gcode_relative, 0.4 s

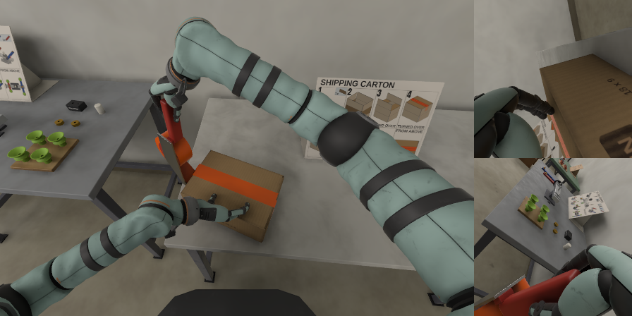R 513 161 312, 7 3 -100, 41 91 6, 15, tips 16 23 105, 13 51 105, 4 50 104. L 385 22 113, 74 -36 -56, 39 92 -7, 81, tips 11 7 103, 17 -84 105, 3 -90 105. Base. Head 0 45. Camera 120 0 620, 64 0 -77, 0 -100 0

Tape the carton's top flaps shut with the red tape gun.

T1 G91 G1 X-4.0 Y-9.5 Z-2.4 A-10.1 B4.8 C-0.4 S1.2
T1 M100 (thumb) -1.6 -0.2 0.2
T1 M100 (index) 0.0 1.8 0.8
T1 M100 (middle) -0.5 1.3 0.6
T2 G91 G1 X0.1 Y0.4 Z0.0 A0.0 B0.0 C0.0 S66.0
T2 M100 (index) 1.9 -0.3 -0.1
